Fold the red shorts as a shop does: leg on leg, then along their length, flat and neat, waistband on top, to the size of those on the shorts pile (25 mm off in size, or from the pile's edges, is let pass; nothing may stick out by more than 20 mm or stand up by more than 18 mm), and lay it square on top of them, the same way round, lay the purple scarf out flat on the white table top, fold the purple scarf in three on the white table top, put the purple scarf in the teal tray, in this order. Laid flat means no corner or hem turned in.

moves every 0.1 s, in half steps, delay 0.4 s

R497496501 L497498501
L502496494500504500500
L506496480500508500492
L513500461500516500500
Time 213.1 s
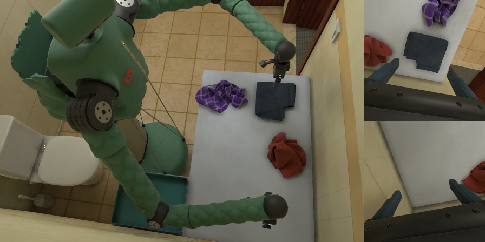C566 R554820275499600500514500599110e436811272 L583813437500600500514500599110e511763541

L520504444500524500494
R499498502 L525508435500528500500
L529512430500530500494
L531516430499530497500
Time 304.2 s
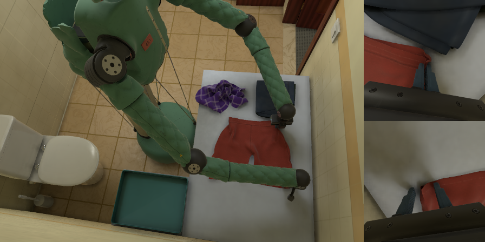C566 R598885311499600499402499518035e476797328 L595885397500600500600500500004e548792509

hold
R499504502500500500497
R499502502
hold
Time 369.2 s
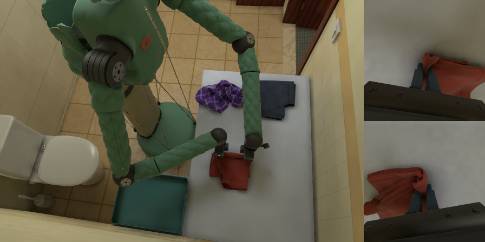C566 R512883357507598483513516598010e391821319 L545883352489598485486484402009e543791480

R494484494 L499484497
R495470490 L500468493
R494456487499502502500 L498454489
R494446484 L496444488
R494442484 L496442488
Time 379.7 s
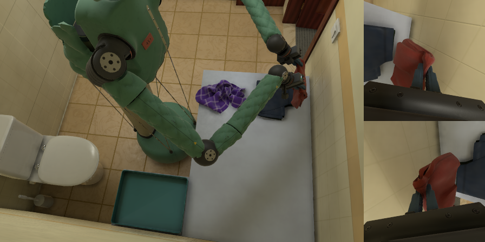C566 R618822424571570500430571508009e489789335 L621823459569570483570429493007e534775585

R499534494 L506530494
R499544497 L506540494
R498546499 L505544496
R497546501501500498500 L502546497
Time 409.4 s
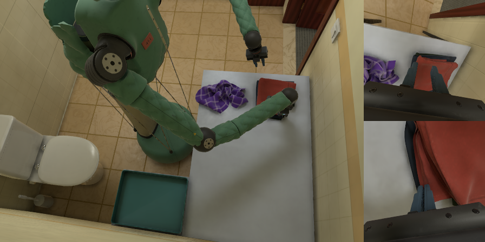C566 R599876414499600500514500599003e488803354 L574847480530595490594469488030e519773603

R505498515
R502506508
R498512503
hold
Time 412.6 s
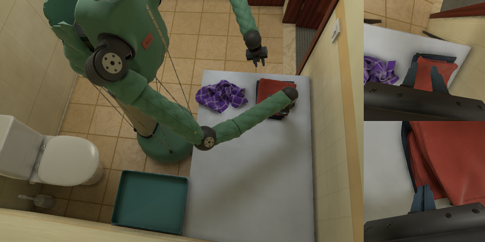C566 R600876416500600500513500599003e488803356 L574848480530595490594469488030e519773603

L552500475503500507500
L564506468503500509489
L572510463505500510500
L571512465505500510497
R496502495 L564514468505500510500
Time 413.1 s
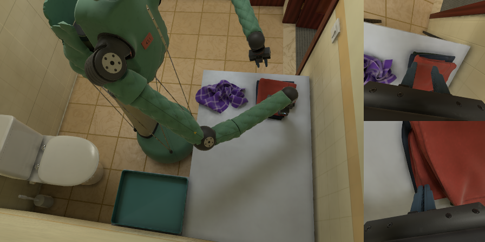C566 R599876416500600500513500599003e488803356 L579847478528596491595471488028e521774601

L560516470505500510497
L555520471505500510500
L548522474503500509497
L545526475502500511500
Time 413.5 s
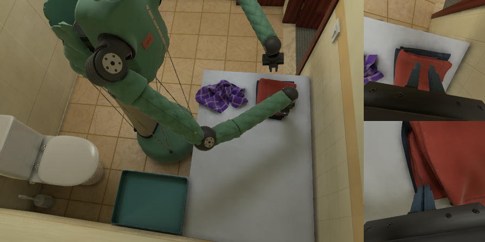C566 R600876416500600500513500599003e488803356 L594851471520598494597479487019e529778589

L542528475505500510500
L540532476505500510500
L536538478503500509500
L530548479501500506500
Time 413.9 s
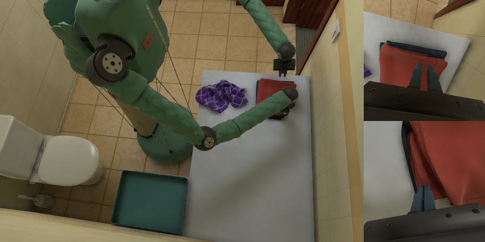C566 R600876416500600500513500599003e488803356 L606856465511599497598488486013e536782576

L524556482501500506503
L513548487
L508532491501500503500e510510459
L502516497500500500494
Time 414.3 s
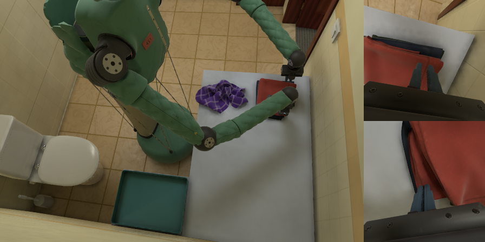C566 R600876415500600500513500599003e488803356 L615864460503600500599497486013e541785563

hold
hold
L497496498
hold
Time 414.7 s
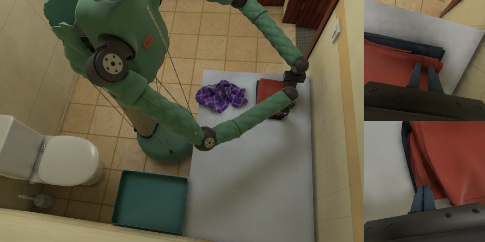C566 R600876416500600500513500599003e488804356 L619874457500600500599500486016e542788555

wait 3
L498496499500500500505
hold
hold
L497496498500500500495
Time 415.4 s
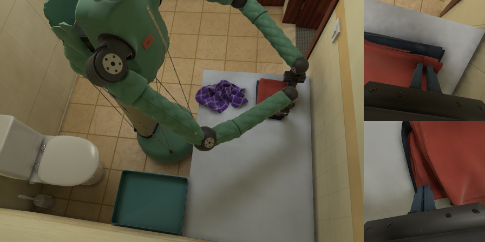C566 R600876416500600500513500599003e488804356 L619874457501600500599499486010e543788555

hold
hold
L497496501
hold
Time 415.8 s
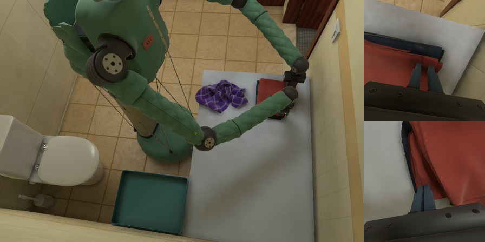C566 R600876416500600500513500599003e488804356 L619874457500600500599500486015e543788555

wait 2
L498498499500500500505
L498500499
L498500499
L497500498500500500495
L497502498
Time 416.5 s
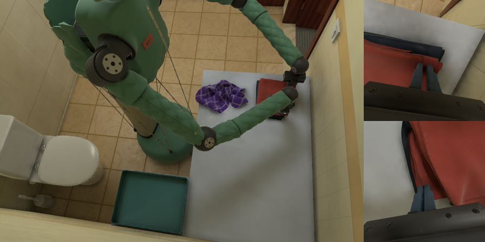C566 R600876416500600500513500599003e488804356 L619874457500600500599500486010e543788555

hold
L497500501
L497500501
hold
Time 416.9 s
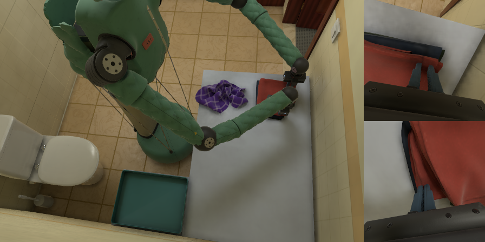C566 R600876416500600500513500599003e488804356 L619875457500600500599500486015e543788554

hold
L498498499501500498505
L499500502
L499500504
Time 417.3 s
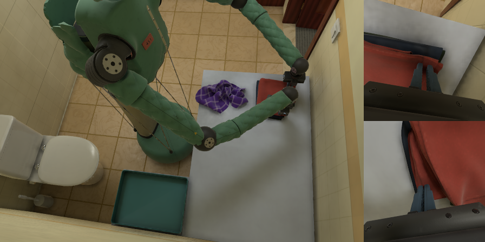C566 R600876416500600500513500599003e488804356 L619876457500600500599500486010e542789554

L500500507500500500496
L501500510
L501500510
L501500510
L501500510
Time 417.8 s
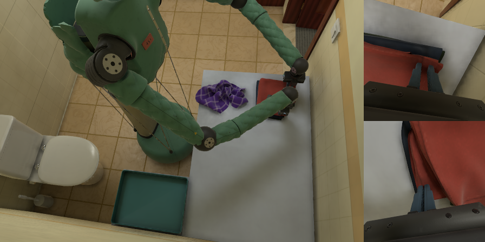C566 R600876416500600500513500599003e488804356 L619876458501600500599499486015e542789554

L502500511
L502500511
L501500510
L502500511502500501504
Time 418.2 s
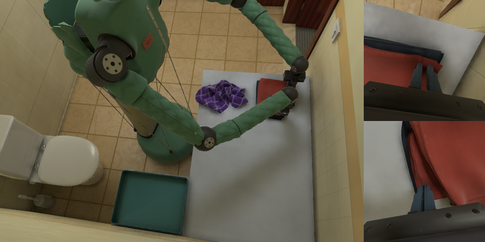C566 R600876416500600500513500599003e488804356 L619876459501600500599499486011e542789556

L502500511
hold
L499500504501500498496
hold
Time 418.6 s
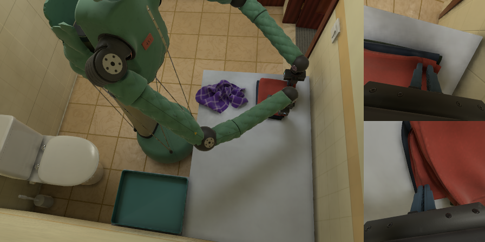C566 R600876416500600500513500599003e488804356 L620876461501600500599499486011e542788557

hold
hold
L497500501
hold
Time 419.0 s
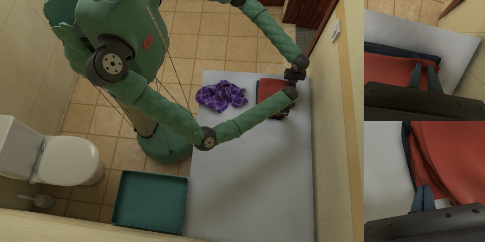C566 R600876416500600500513500599003e488804356 L620876462500600500599500486015e542788557

hold
L499500502500500500504
hold
R496498495 L497494501
R496494495 L497488501500498500496
R496490495 L498478499
R496484495 L498468499
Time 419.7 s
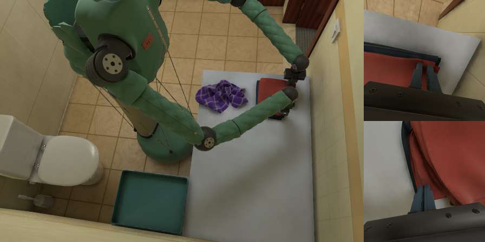C566 R600876416500600500513500599003e488804356 L620876462500600500599500486011e542788557

R496480495 L498462499
R497478498501500498500 L496460499501500498504
R498480499506500499500 L493460500499500497500
R498482499508500498500 L488460507499500494509
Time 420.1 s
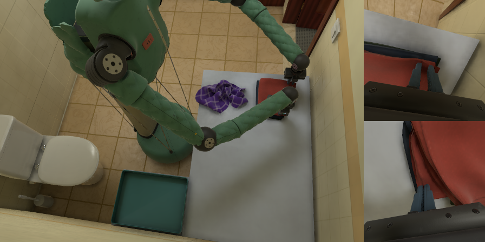C566 R600876415499600499514501599003e488803355 L620874463500600500599500486012e542787558

R499480497511500498500 L473456511499500490500
R503480495513500499500 L456454517499500490504
R504482493516500498500 L441454524499500490500
R506482494514502497500 L436458525498500489505
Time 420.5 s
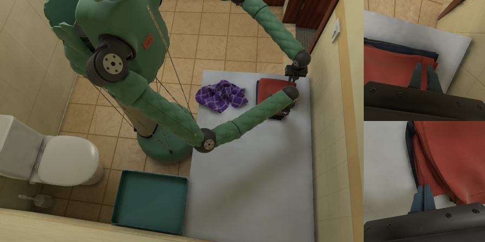C566 R599872414500600501514499599003e488803353 L620866463501600500599499486015e542785561

R506484494514502497500 L431462525498500489500
R508484495514500497500 L430468523499500490503
R506486494516500498500 L431472522498500489500e478484545
R505486496518500498500 L434480521497500491500
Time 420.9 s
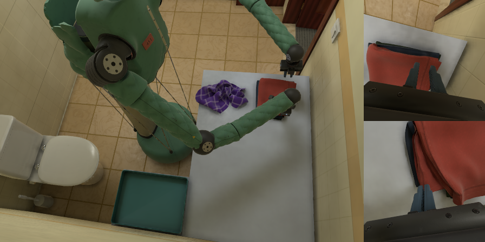C566 R600868414501599510513490599003e486804351 L612857467509600499599491486024e539782572

R507488497518500498500 L434480521495500492500
R506490499518500498500 L435480520495500492505
R506490499518500498500 L435482520495500492500
R506490499518500498500 L433484518495500492500
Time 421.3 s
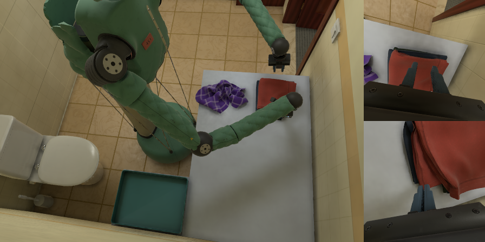C566 R602866413503598520514480597003e484804349 L598851472517598497598482487032e532778585

R504490501518500498500 L433488518495500492500
R504492501517500497500 L437494516495502492503
R506494499514500497500 L450496510497502493500
R503494499509500497500 L464498508
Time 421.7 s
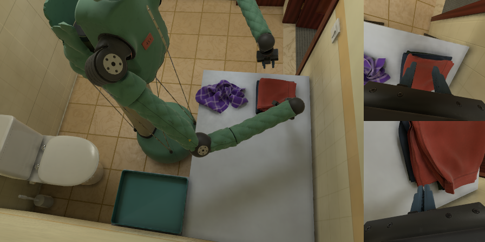C566 R604864413504594534513466593003e482806349 L584847477524597494596476488037e525775596

R500496500506500499500 L482498502
L491498499500500500500
hold
hold
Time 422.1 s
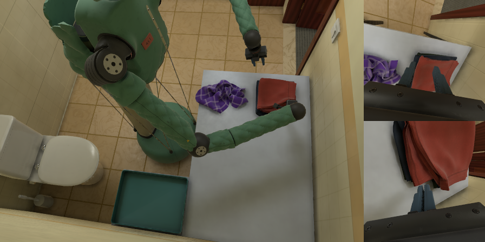C566 R606863413506589545513455588003e481807349 L572845480529595491594470488040e519772604

hold
hold
R496496499
R496494499
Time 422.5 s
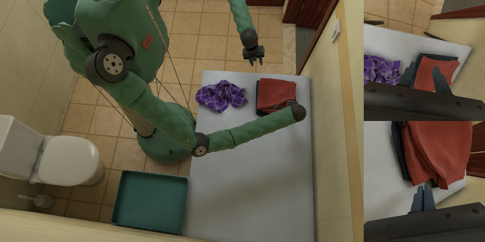C566 R606863413506588547512453587003e481808350 L569846481530595491594469488040e518772605

hold
hold
hold
R503496509494500501505 L509502494501500503500
R512494522487500501500 L520506487501500506503
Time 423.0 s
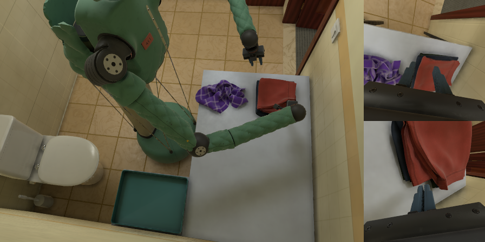C566 R606862413506588547512453587003e480808350 L569846481530595491594469488040e518772605

R521492538482500502500 L532514480503500509500
R527492546476500504504e564462552 L541524477506500513500
R528494549472500503500 L544530476506500516495
R527496544470500502500 L539532477506500516494
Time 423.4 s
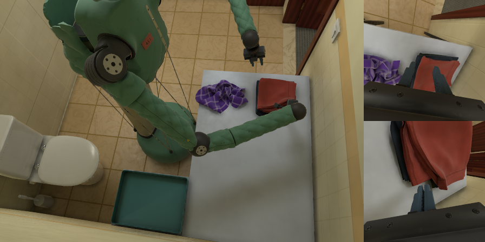C566 R607862415506590544513455589004e481807350 L571846480528595491595471488040e518772604

R520496542469500504500 L534532477505500518500
R519494536471500505503 L531532477505500518500
R517500528475500502500 L528534480505500515500
R516508527477500502500 L523538479506500513500
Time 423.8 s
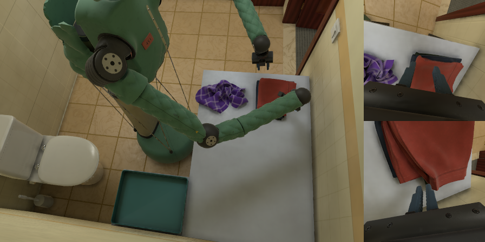C566 R613862424503596527513472595009e492801358 L580852475518598494597481487037e524777596

R511522517482500502500 L515540484503500509500
R505534510487500501500 L509540487502500508500
R501536498 L502538494
R497532491 L499530497
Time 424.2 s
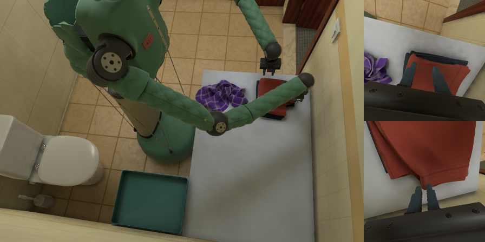C566 R618863432501600507514493599012e502794370 L587861471505600498599494486037e530782585

R494526487 L497522501
R496518488 L496514502501500498497
R497508491 L497508501501500498496
L498502499500500500509
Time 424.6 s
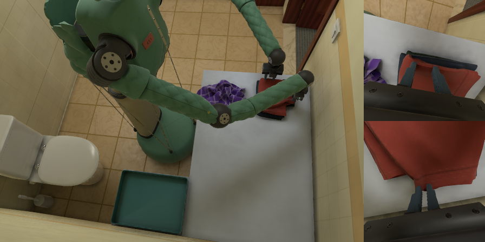C566 R620870433499600499514501599012e506792379 L589870469500600499599500486037e531786578

R497498501
hold
hold
hold
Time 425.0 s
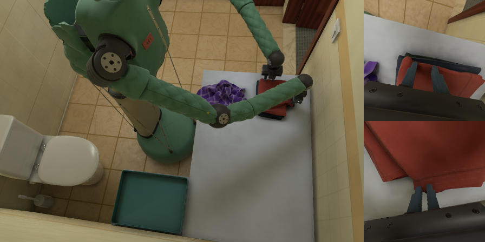C566 R619874431500600500514500599012e505793379 L589873469501600500599499486033e531788577

R497498498
R497500498 L497500501
R496502499 L497502501
R496504499 L498504499
R497504498 L498504499
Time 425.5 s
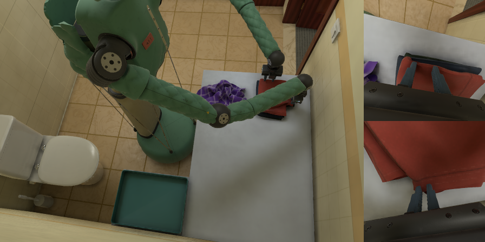C566 R619874432500600500514500599012e505793380 L589873469500600500599500486036e531788577

R498504499
hold
L498502499
R497504498 L498504499
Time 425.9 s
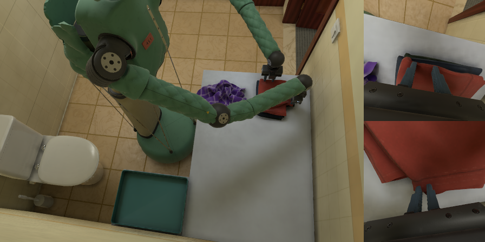C566 R619875432500600500514500599012e505794380 L589874469500600500599500486036e531788577

hold
hold
L498504499
R497504498
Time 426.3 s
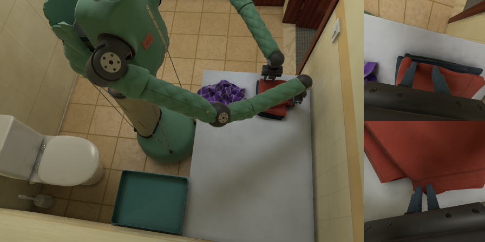C566 R619876432500600500514500599012e505793381 L589874469500600500599500486035e531788577

hold
hold
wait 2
R495494497 L498488499
R494484498 L498478499
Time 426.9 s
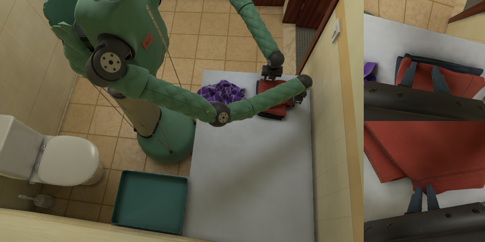C566 R619876432500600500514500599012e505793381 L589875469500600500599500486035e530788577

R494478498 L500474500
R491470499 L501472498
R481466497 L504472498
R468466494 L509474497
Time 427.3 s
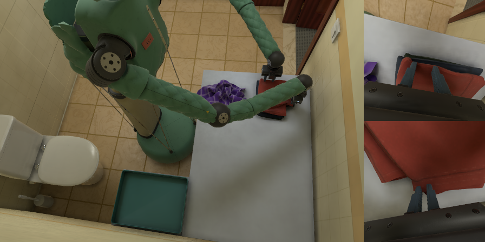C566 R619875432500600500514500599012e505793381 L589873469500600500599500486036e531788577

R450468489 L517476497
R443468489 L522478495
R461480491 L515484495
hold
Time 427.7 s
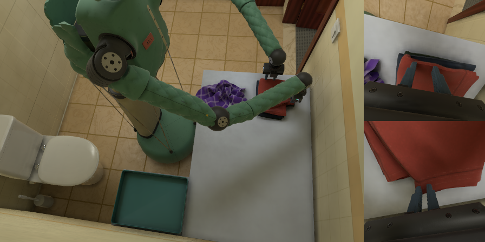C566 R617869431500600500514500599012e504794376 L591869469500600500599500486036e531787578

R497496501
hold
R494498498500500500497 L499500502498500499503
R477506495 L496506509
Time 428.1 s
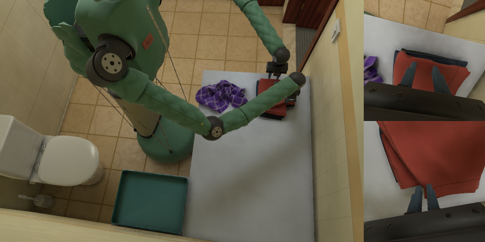C566 R608865430500600500514500599012e497799367 L594865468500600500599500486036e533785577

R462516492 L495514516501500498497
R469526492 L495524511
R487530498e505500518 L496530502
R497528501 L498530499
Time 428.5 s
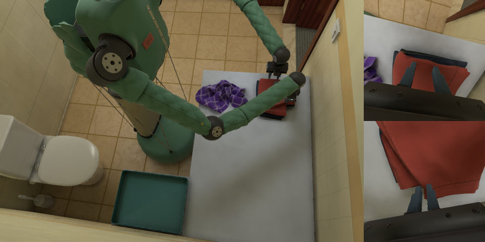C566 R607865430500600500514500599008e497799367 L595866469500600499599499486039e533785577

R498522499 L499522497
R498516499 L498514499
R497508501 L496508499
hold
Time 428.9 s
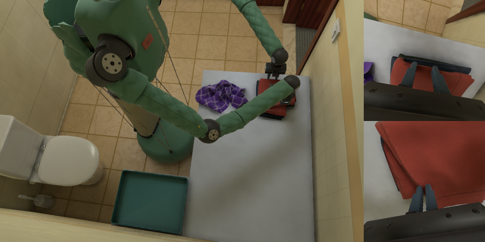C566 R603871429500600500514500599008e493802364 L594872471501600500599499486034e532786577

R497498498 L497502498
hold
R498496499 L498498499
R498482499 L496484499
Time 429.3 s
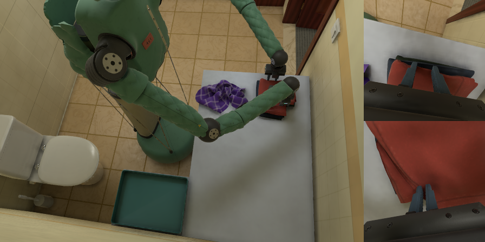C566 R603875429500600500514500599008e493803366 L594875471501600499599499486034e531788576

R498466499 L496470499
R497462498 L497462498
R491466499 L496464499500500500504
R471480493 L492472505499500497500
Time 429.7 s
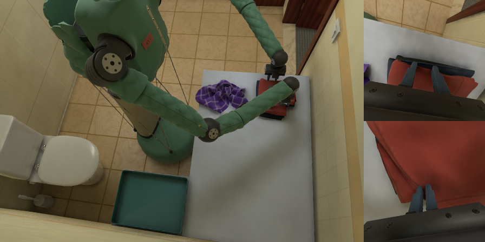C566 R603874429500600500514500599008e493803366 L594874471501600500599499486034e531788576

R452490485 L487474513499500494503
R440498482 L476468518498500492500
R440500485 L468458524499500490500
R462514492e489506491 L461456527499500487500
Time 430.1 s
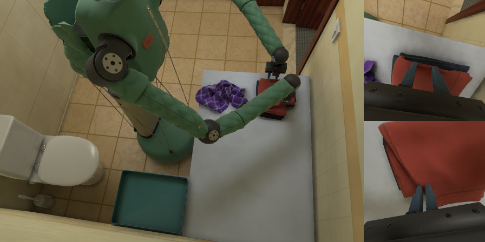C566 R602867429500600500514500599008e493802363 L594868471501600499599499486034e532786578

R487526498 L456458527499498487505
R498528499 L456460524498498489500
R498524499 L454462523495498492507
R498514499 L450464522496496495500
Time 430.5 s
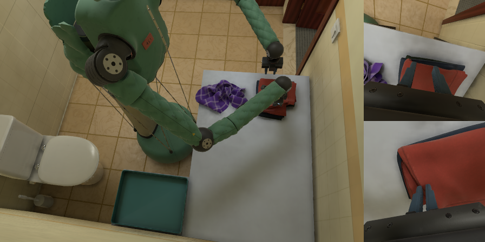C566 R590868426500600500514500599008e485806356 L589861475508600499599492486037e529782585

R497508498 L446464520496494495503
R497500498500500500500 L444466516495494497500
L444468516495494497500
L442470515495496497500
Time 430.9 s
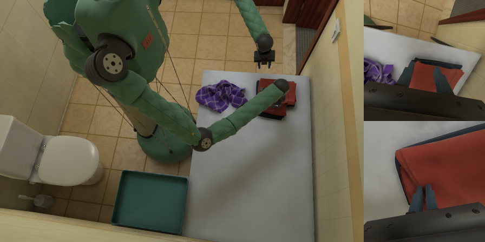C566 R590874426499600500514501599008e484807356 L580853481515599496598484488044e523777596

R498496499 L444474513495496497503
R498482499 L456480509497496498500e490482520
R498466499 L468486505498496499500
R498462499 L483492501
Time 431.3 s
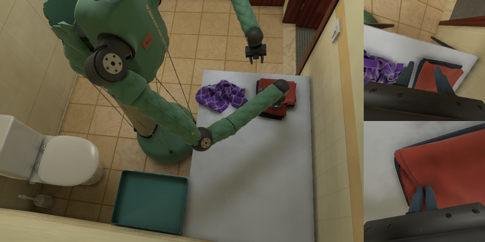C566 R590875426499600500514501599008e484807356 L568846485519598493598481493047e518772605

R497470498 L491496499500500500500
R498480499
hold
hold
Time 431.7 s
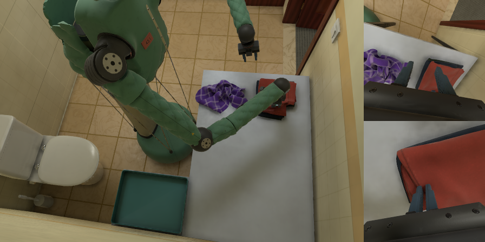C566 R590870426500600500514501599008e485807355 L560843487521597492598479496050e514768610

R496498499
hold
hold
hold
R498498499
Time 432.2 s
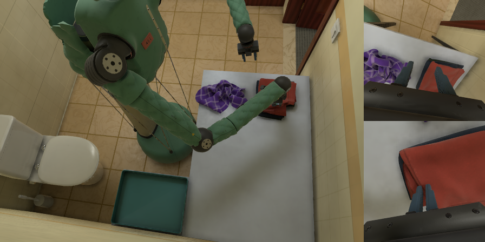C566 R590867426499600500514501599008e485806355 L560843487521598492598479496050e514768611

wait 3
R461496508500500500532
R424494517501500498500
R406496523
R414498522e465522484
